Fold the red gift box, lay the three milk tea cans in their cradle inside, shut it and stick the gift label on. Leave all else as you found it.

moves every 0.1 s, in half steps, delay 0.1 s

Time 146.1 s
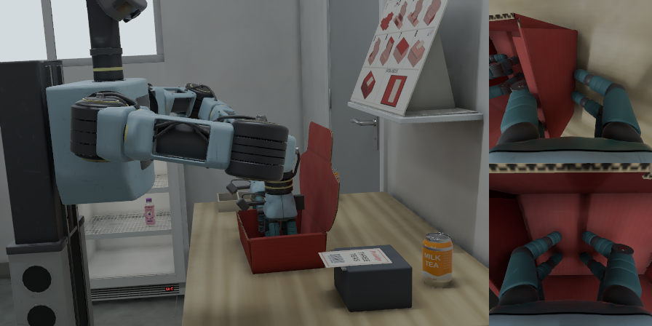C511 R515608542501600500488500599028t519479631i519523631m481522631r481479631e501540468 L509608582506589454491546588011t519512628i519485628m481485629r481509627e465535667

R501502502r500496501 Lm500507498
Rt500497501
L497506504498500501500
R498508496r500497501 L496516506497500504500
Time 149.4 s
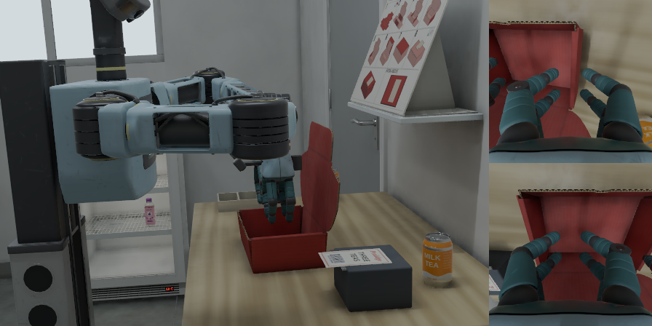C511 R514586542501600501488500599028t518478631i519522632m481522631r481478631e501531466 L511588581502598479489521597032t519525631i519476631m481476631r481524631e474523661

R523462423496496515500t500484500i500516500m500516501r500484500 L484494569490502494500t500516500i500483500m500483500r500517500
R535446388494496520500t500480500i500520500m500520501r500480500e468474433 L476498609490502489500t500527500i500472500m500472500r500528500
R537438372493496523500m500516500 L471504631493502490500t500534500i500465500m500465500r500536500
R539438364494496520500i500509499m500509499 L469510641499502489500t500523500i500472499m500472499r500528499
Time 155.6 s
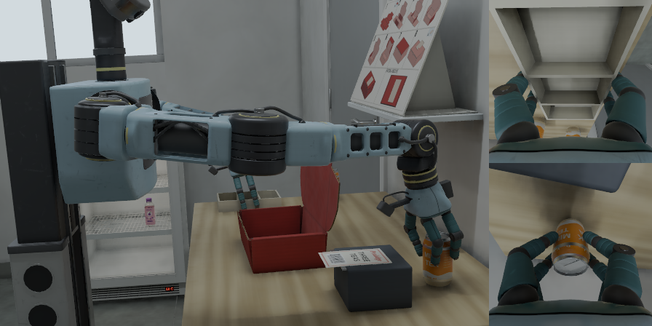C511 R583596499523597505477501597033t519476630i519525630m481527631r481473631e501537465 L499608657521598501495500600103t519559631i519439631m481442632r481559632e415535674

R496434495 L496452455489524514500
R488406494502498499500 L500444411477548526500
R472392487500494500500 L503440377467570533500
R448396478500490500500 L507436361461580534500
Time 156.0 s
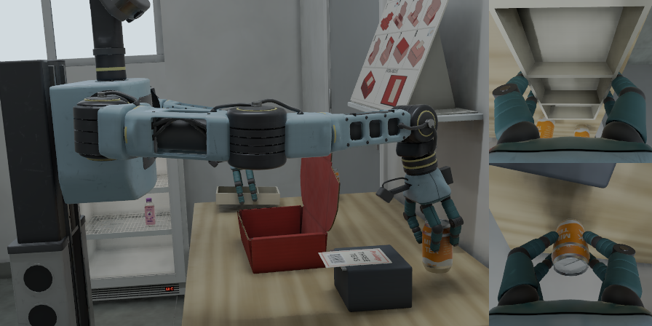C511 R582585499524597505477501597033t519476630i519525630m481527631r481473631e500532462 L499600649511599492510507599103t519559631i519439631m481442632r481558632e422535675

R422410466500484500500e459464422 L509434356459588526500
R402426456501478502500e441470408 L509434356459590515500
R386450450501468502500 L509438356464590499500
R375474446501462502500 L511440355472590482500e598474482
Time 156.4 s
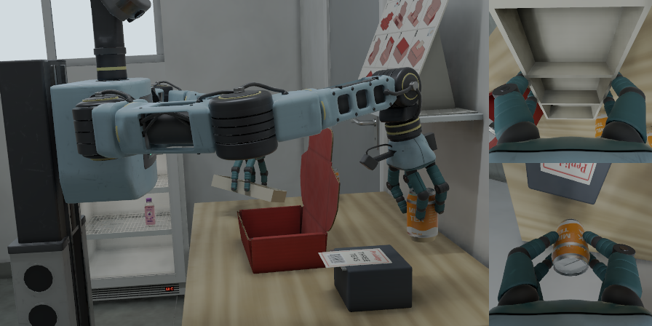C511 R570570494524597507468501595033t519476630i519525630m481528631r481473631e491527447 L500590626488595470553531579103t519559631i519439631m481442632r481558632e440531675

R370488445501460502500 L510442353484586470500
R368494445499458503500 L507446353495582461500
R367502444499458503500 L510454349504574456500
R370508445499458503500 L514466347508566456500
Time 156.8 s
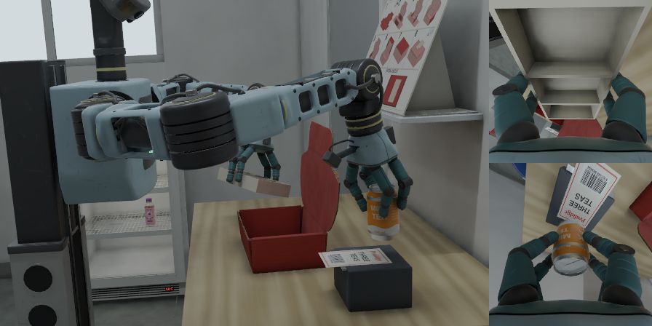C511 R549568485522597512447501585033t519476630i519525630m481528631r481473631e474528432 L503581602488595470588524541103t519559631i519439631m481442632r481558632e457525671

R370514446500460504500 L517482344509552463500e630454419
R374520449500460504500 L518498341508538470500e628456401
R383538454501464502500 L517516344506524480500
R394558459501470502500 L517528350503514488500
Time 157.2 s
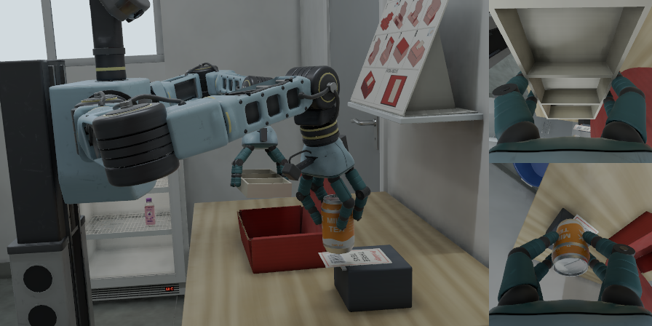C511 R529571476518597516429502571032t519476630i519525630m481528631r481473631e454530423 L507578577500598478599504514103t519559631i519439631m481442632r481558632e479518656

R414568468501478502500 L515530369499508494500
R434566478499484503500 L514528394
R459544488499490503500 L509518431496502497500
R479522497
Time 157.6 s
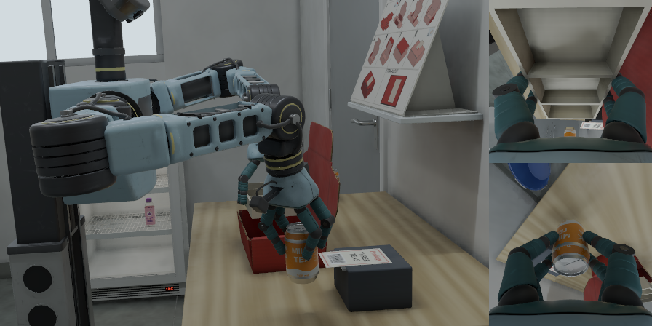C511 R515582471516597519421501561032t519476630i519525630m481528631r481473631e440531421 L510583556501598480600500509103t519559631i519439631m481442632r481558632e491518639

hold
hold
hold
hold
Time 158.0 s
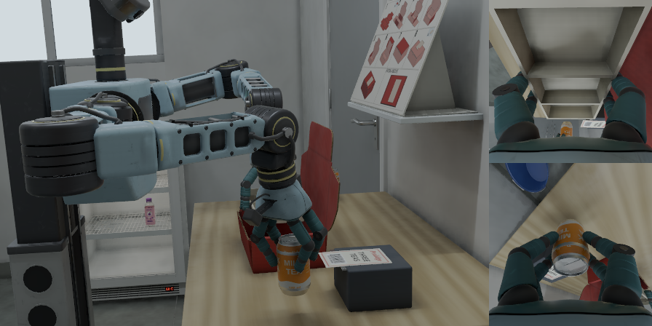C511 R514584470515597519420501560032t519476630i519525630m481528631r481473631e440531420 L510584553502598478600500509103t519559631i519439631m481442632r481558632e492519638

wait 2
R498498505 L498500505
hold
Rt499507499i501488497m501483495r501517496
Ri501488497m501483495r501517496 L497500504
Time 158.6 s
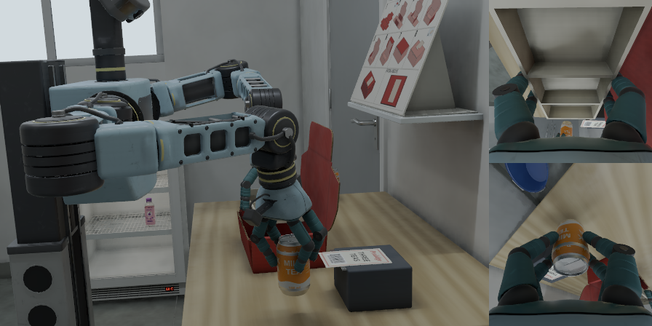C511 R514584470515597519420501560032t519476630i519525630m481528631r481473631e440531420 L510584553502598478600500509103t519559631i519439631m481442632r481558632e492519639

Ri501488497m501483495r501517496
Ri501488497m501483495r501517495
hold
R499508503 L502512504
R501526502i501488497m501483495r501516495 L510534506
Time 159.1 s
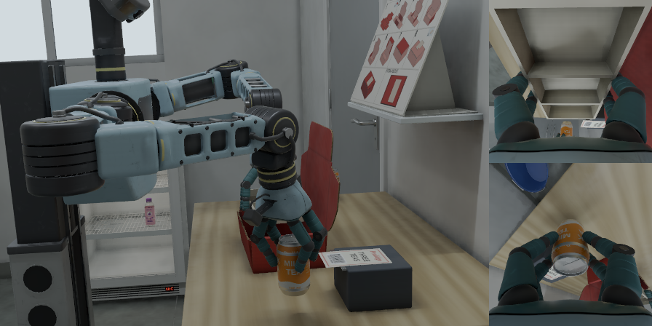C511 R514584471515597519420501560032t519476631i519524630m481527631r481473631e440531420 L510584553502598478600500509103t519559631i519439631m481442632r481558632e492519639

R502540504 L516558506
R502546504 L518574505i500520504r500483503
R499542503 L511580504
R496532502 L504578503
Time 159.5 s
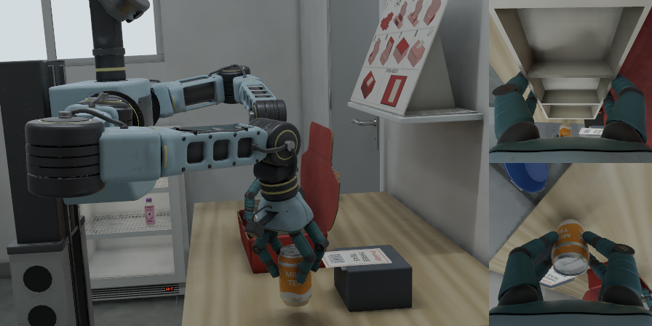C511 R514590471515597519420500560032t519476631i519524630m481527631r481473631e441531421 L513592554502598478600500509103t519559631i519439631m481442632r481558632e493523638

R496522502 L498568501e507524488
R496516500 L497554499e506518490
R498510501 L497534499
R498504501 L498518501
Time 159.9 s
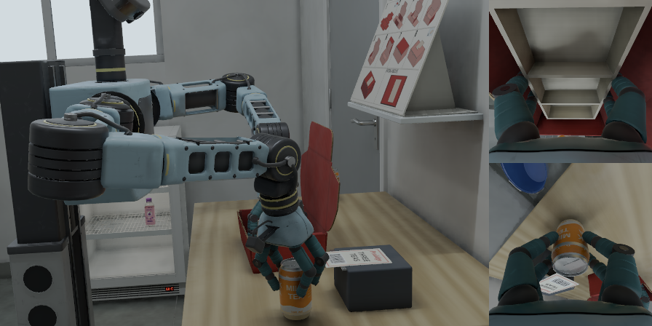C511 R514595471515597519420501560032t519476631i519524630m481527631r481473631e442531421 L513605554502598478600500509103t519559631i519439631m481442632r481558632e494528636

Ri501488496m501483495r501516495
Ri501488496m501483495r501516495
Ri501488497m501483495r501516495
Ri501488497m501483495r501516496
Ri501488497m501484495r501516496
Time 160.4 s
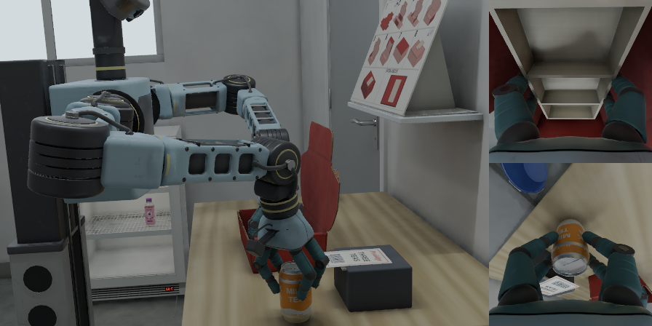C511 R514596471515597519420501560032t519476631i519524630m481527631r481473631e442531421 L513606554502598478600500509103t519559631i519439631m481442632r481558632e494529636

R497498504i501488497m501484495r501517495
Ri501488497m501484495r501517495
Ri501488497m501483495r501517495
Ri501488496m501483495r501517495
Ri501488496m501484495r501516495
Ri501488497m501484496r501516496
Ri501489497m501484496r501516496
Ri501489497m501483495r501516496
R498500501i501488497m501483495r501517495
R498504501i501488497m501483495r501517495
R496506502i501488497m501484495r501517495
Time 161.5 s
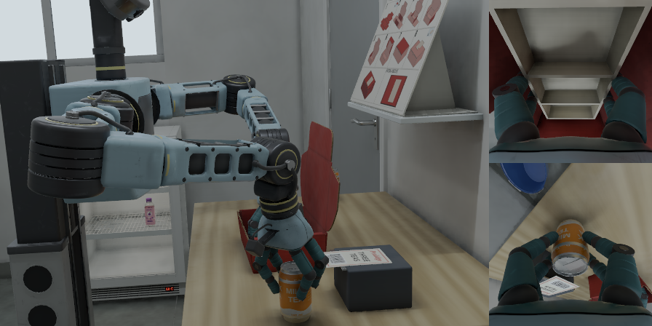C511 R514596471515597519420501560032t519476631i519524630m481527631r481473631e442531421 L513606554502598478600500509103t519559631i519439631m481442632r481558632e494529636

R498496501i501488497m501484495r501516496
Ri501488497m501484495r501516496
Ri501489497m501483496r501516496
Ri501488497m501484496r501517496
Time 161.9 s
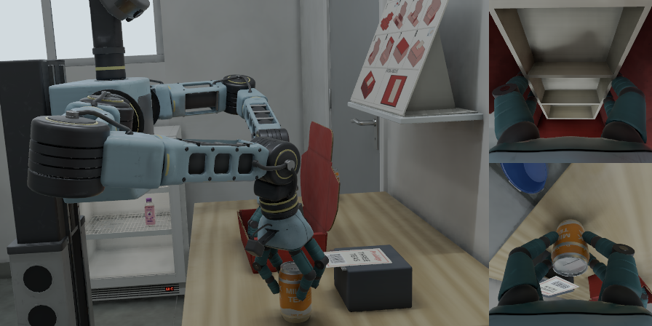C511 R514596471515597519420501560032t519476631i519524630m481527630r481473631e442531421 L513606554502598478600500509103t519559631i519439631m481442632r481558632e494529636

Ri501488497m501484495r501517495
Ri501488497m501483495r501517495
R496500502t500505499i501492498m501489497r501511497 Lt500493501i500514503m500511502r500489502
Rt500501500i500498500m500497500r500503500 Lt500498501i500503501m500502501r500498501
Rt500498500i500502500m500502500r500498500 Lt500502500i500498500m500498500r500502500
Rt500496500i500504500m500504500r500497500 Lt500503500i500496500m500496500r500503500
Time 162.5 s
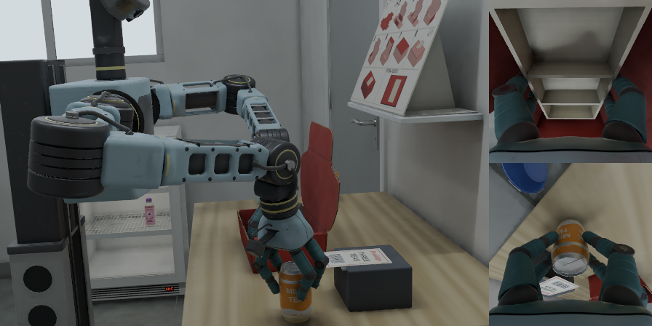C511 R514596471515597519420501560034t519475631i519525631m481528631r481472631e442531421 L513606554502598478600500509106t519560631i519438631m481441632r481560632e494529636

R499502503t500492500i500507500m500506500r500494500 Lt500505500i500496500m500495500r500504500
Rt500483500i500517500m500517500r500483500 Lt500505500m500495500r500505500
Rm500513500r500485500
Rt500491500m500508500r500492500 Lt500501500i500499500
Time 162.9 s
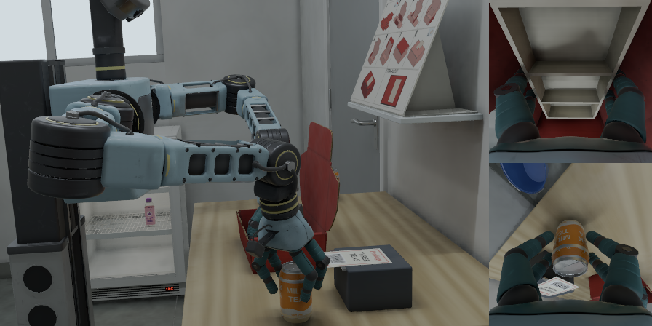C511 R514596471515597519420501560057t519462631i519536631m481539631r481461631e442531421 L513606554502598478600500509112t519566631i519434631m481435632r481565631e494529636

hold
R498496501
R496474497507490501500 L499492503
R495444489516476501500 L497482504i500498500
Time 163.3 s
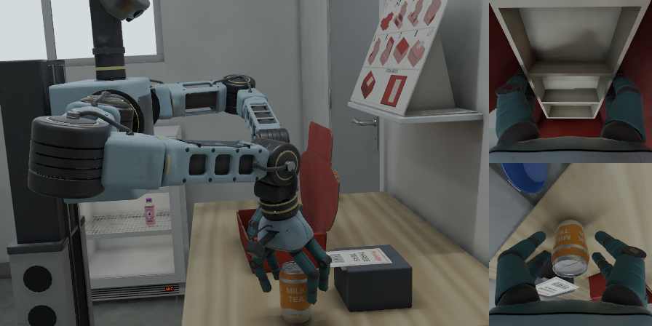C511 R514596471515597519420500560070t519457631i519543631m481543631r481456631e441531421 L513606554502598478600500509112t519566631i519434631m481434632r481566631e494528636

R488430470528464498500 L500458504
R482432449540456492500 L499430503i500499500
R478466431551456482500 L499406503
R479508419558460473500 L495394503i500501500
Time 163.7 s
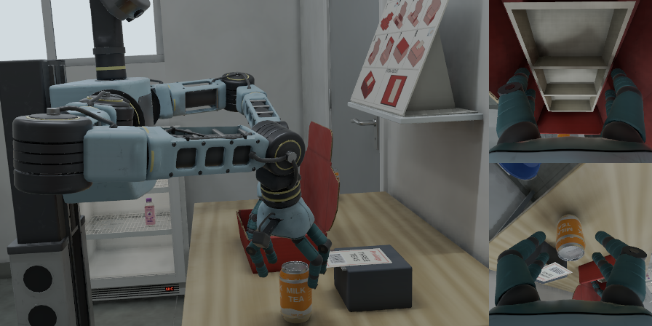C511 R512586466510592537409493542070t519457631i519543631m481543631r481456631e433529420 L514599554503598478600499509112t519566631i519433631m481434632r481566631e493524638

R485532432549472472500e463510502 L492412502
R492534455534484477500e481520502 Le495482504
R494524474519492484500e486536504 L496478502
R495520485511496490500e485562505 Le501492497
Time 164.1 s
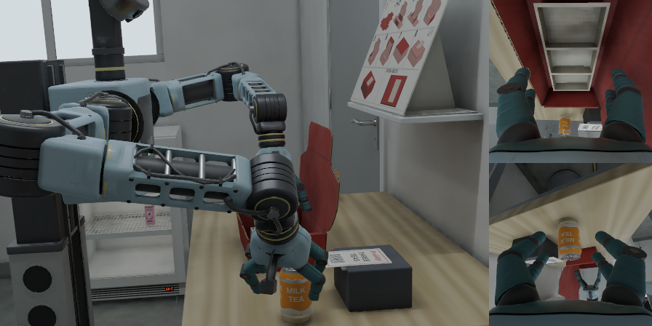C511 R510589456513578561403496526070t519457631i519543631m481543631r481456631e428531421 L513586554503598478600499510112t519566631i519434631m481434632r481566631e492520639

R497520493509496491500e485588511
R498518496509496491500e492610520
R502520504512494492500e499616527
R504516509e508592525
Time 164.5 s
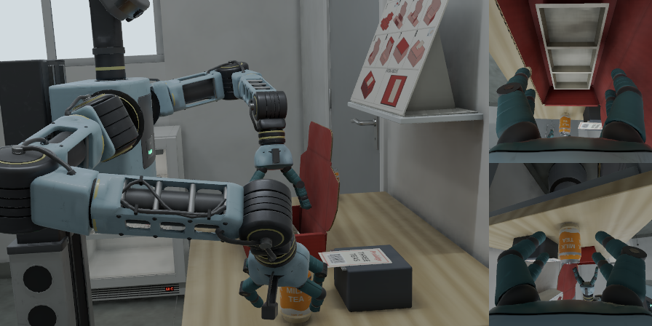C511 R509592453516573566403500523070t519457631i519543631m481543631r481456631e425543422 L513585554503598478600500509112t519566631i519434631m481434632r481566631e492519639

R505508511505496497500
R502502508
hold
hold
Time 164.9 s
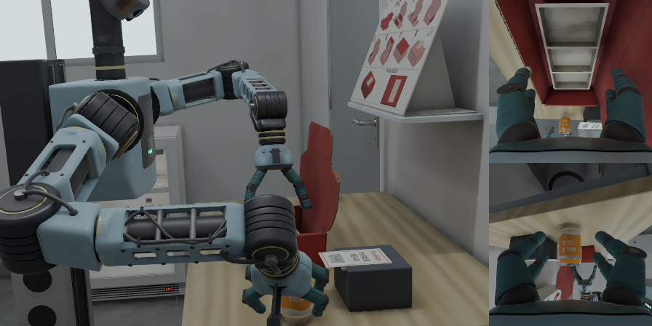C511 R510595454516570570402501521070t519457631i519543631m481543631r481456631e426555426 L513585554502598478600500509112t519566631i519434631m481434632r481566631e492519639

hold
R505514524
R511530546
R513538560e517468485
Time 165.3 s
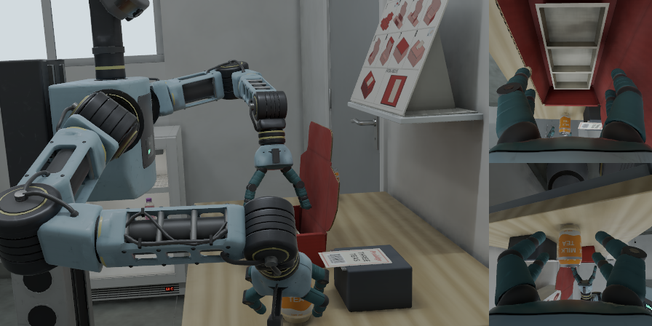C511 R511596456516570570402501521070t519457631i519543631m481543631r481456631e426555426 L513585554502598478600500509112t519566631i519434631m481434632r481566631e492519639

R510534559e522452481
R507524548e520450482
R504516536e516464488
Re508480494
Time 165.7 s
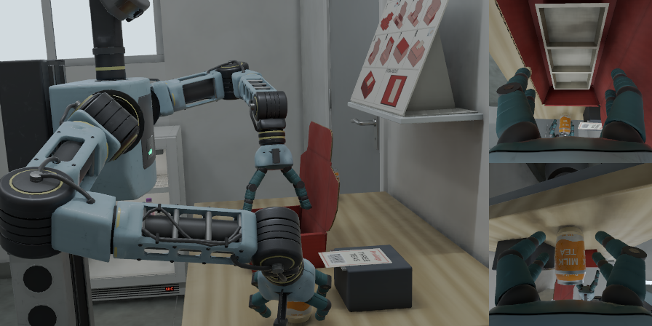C511 R513602465516570570402501521070t519457631i519543631m481543631r481456631e430547423 L513585554502598478600500509112t519566631i519434631m481434632r481566631e492519639

hold
hold
hold
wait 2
Rt500512500i500487500m500488500r500511500
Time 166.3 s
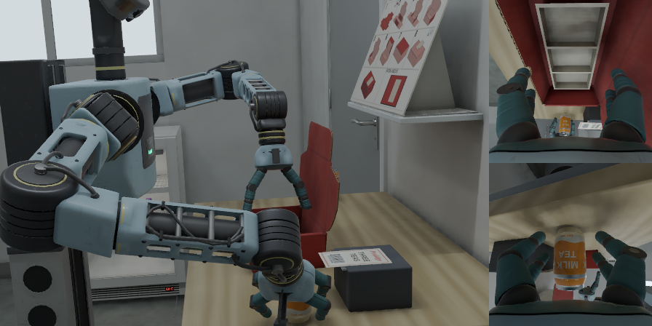C511 R513602467516570570402501521070t519457631i519543631m481543631r481456631e430546423 L513585554502598478600500509112t519566631i519434631m481434632r481566631e492519639

hold
R498500501t500512500i500488500m500488500r500511500
Rt500512500i500488500m500488500r500512500
Rt500505500i500490500m500489500r500501500
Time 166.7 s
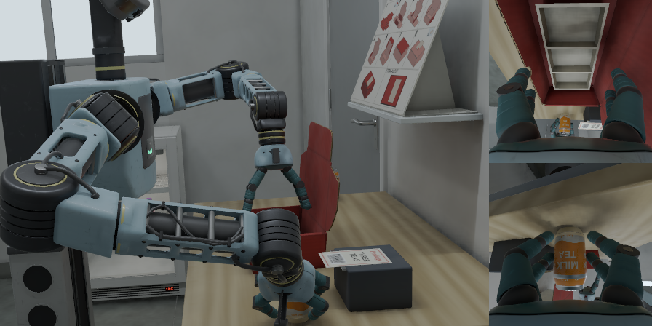C511 R513602466516570570402501521041t519472631i519529631m481532631r481467632e430546422 L513585554502598478600500509112t519566631i519434631m481434632r481566631e492519639

Rt500505500i500495500m500501500r500499499
Rt500501500i500499500m500498499r500503499
Rt500510497i500488496m500485496r500518496
Rt500520492i500471488m500467488r500535489
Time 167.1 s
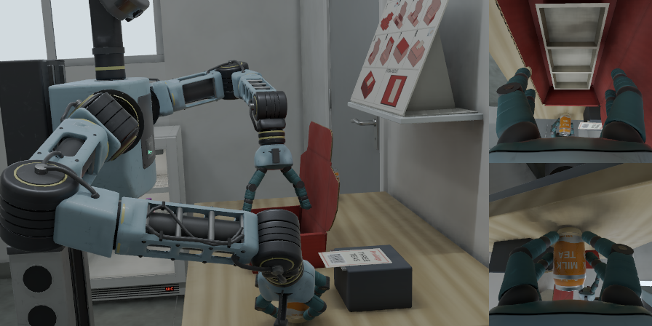C511 R513602466516570570402501521028t519478631i519522630m481531631r481467631e430546422 L513585554502598478600500509112t519566631i519434631m481434632r481566631e492519639

Rt500529485i500459475m500452475r500549476
Ri500468478m500450472r500550473
Rt500509496i500485491m500457479r500544480
Rt500503499i500494497m500465486r500535487
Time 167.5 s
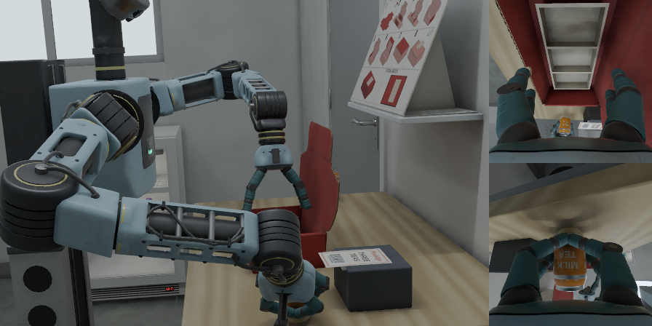C511 R513602466516570570402501521000t519492625i519503624m481530631r481468631e430546422 L513585554502598478600500509112t519566631i519434631m481434632r481566631e492519639

Rt500498502i500501502m500474492r500526493
Rt500497502i500503502m500477493r500523494
Rt500496502i500504502m500479494r500521495
R497498504t500497501i500506502m500481495r500519495
Rt500489504i500520507m500491500r500511500
Ri500523508m500490500r500513500
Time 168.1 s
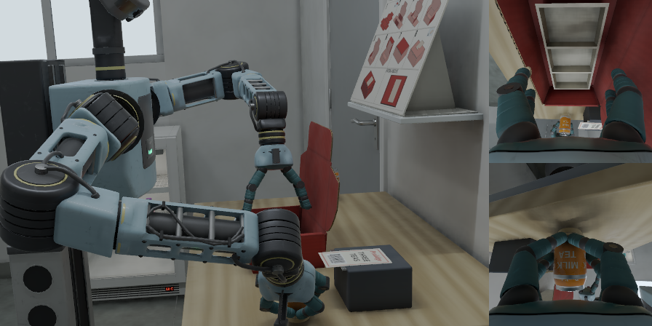C511 R513602466516570570402501521006t519485628i519508626m481531631r481468631e430546422 L513585554502598478600500509112t519566631i519434631m481434632r481566631e492519639

R498498501i500522507m500487500r500515500
R498498501i500507502m500485499r500517499
Ri500499499m500483497r500519497
Ri500496499m500481496r500521496
Rm500480495r500522495
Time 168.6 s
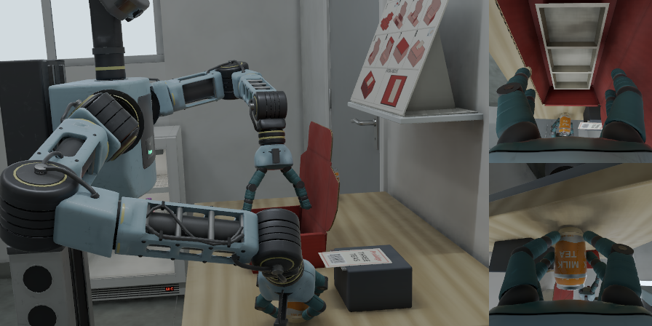C511 R513602466516570570402501521030t519478631i519524631m481531633r481468633e430546422 L513585554502598478600500509112t519566631i519434631m481434632r481566631e492519639

Rm500478495r500524494
R499500503m500477494r500525493 L498500501502500499500
R500500504498500501500m500475493r500527492
Rm500474492r500528491
Rm500472491r500530490
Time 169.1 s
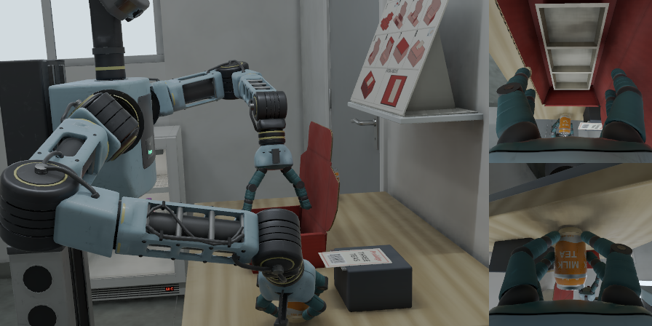C511 R513602466516570570402501521028t519478631i519522631m481531633r481469633e431546422 L513585554503598479600499509112t519566631i519434631m481434632r481566631e492519638

Rm500470491r500531490
Rm500468490r500532489
Rm500467489r500533488
Rm500465488r500535487 Lt500498500i500502500m500502500r500498500
R499492503m500464487r500536486 L491498527t500488500i500512500m500512500r500488500
R499480503499498498500m500463485r500537485e501490497 L481494562t500488500
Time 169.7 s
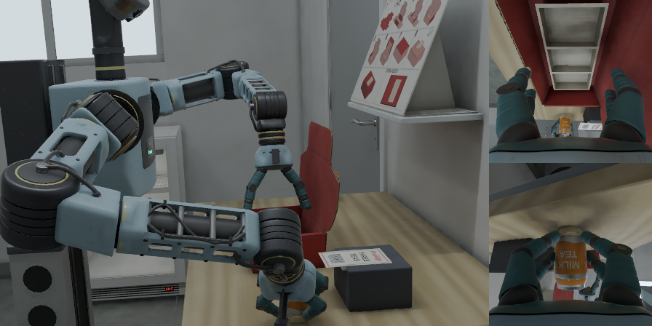C511 R513602466516570569402501521028t519478631i519522631m481531633r481470633e431546422 L513585555503598479600499509108t519562631i519437632m481438632r481562632e492519639

R500442500483482497500m500461484r500538484e518462491 L470490600t500489499i500511499m500510499r500490499
R504400500463458496500m500460483r500539483e547436487 L463488628t500489499i500510499m500509499r500491499
R507384519447436496500m500459482r500541482e583422489 L459488641t500489500i500511500m500510500r500490500
R509394547441424497500m500458481r500541481 L459490646t500494500i500505500m500509500r500496500
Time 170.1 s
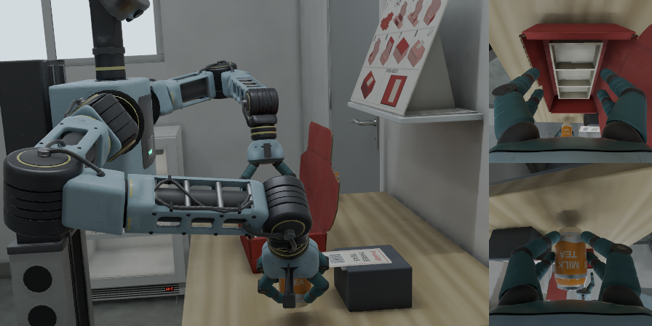C511 R514590466505581559400505502028t519478631i519522631m481531633r481470633e436538421 L508584573504598479600498510078t519546631i519452631m481451631r481549631e479520656

R511416579443418496500m500457481r500542481 L461490647t500497500i500505500m500504500r500496500
R510438604447412492500m500456480r500543480e639410527 L466490647498498501500m500503500r500496500
R508454625454410487500m500455480r500544480e640414544 L469490650496496502500i500503500
R505464637461410479500m500454479 L475492653494494501500t500495500i500506500m500506500r500495500
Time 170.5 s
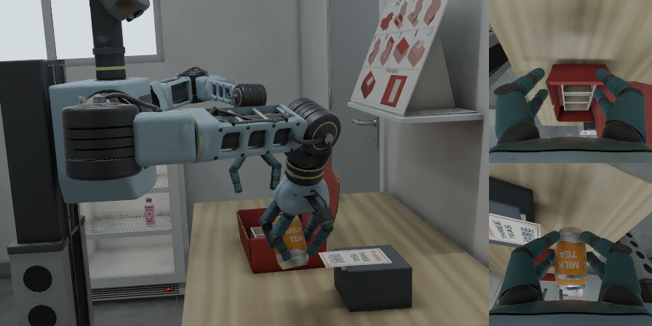C511 R515579481487595528411502454028t519478631i519522631m481531633r481470633e458524424 L502582597504597477599498510071t519544631i519456631m481456631r481545631e455525671

R502470643467412467500r500545479 L489496654488490499500t500499500i500501500m500501500r500498500
R496476646471414458500 L506500652481484498500
R494480642473418448500 L533506644471476499500t500502500
R496482635475422443500e578436585 L560510631462468494500
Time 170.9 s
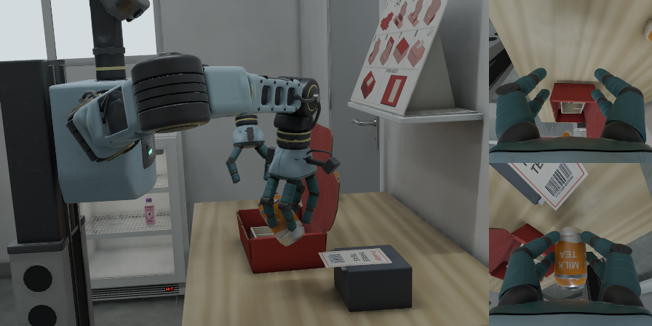C511 R515575504500600505446504416028t519478631i519522631m481531633r481470633e476513436 L503582622507594467598499518068t519542631i519458631m481457631r481543631e432532676

R498486627474426437500e570436595 L586518616455462490500
R498490621473430433500e563430610 L604526601453456485500
R498498616469434430500e560430631 L611536589455454479500
R495504611467438427500e554436656 L609544581460456477500
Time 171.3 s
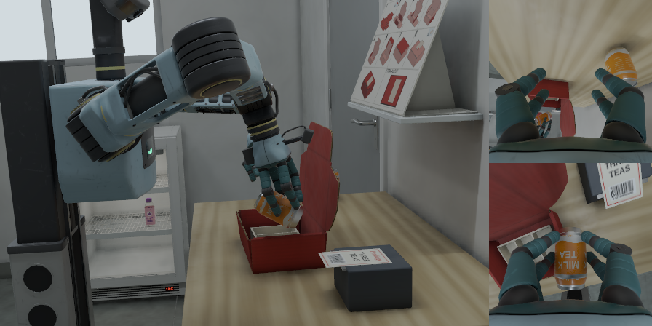C511 R516574524537593495485500401028t519478631i519522631m481531633r481470633e488501454 L519585639522581446592502540069t519543631i519457631m481457631r481543631e432532676

R495520597467446431500 L592554567470464479500
R495534582470456441500 L571560551484476485500
R494534554480472458500 L546550531494486492500
R496522529
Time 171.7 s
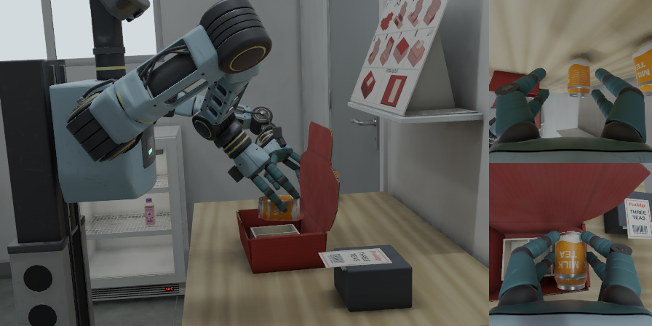C511 R516578538566575493508484402028t519478631i519522631m481531633r481470633e494496475 L531593648536571440585501552069t519543631i519457631m481457631r481543631e437532676

R497508508498494490500
L501500497
R498498496
hold
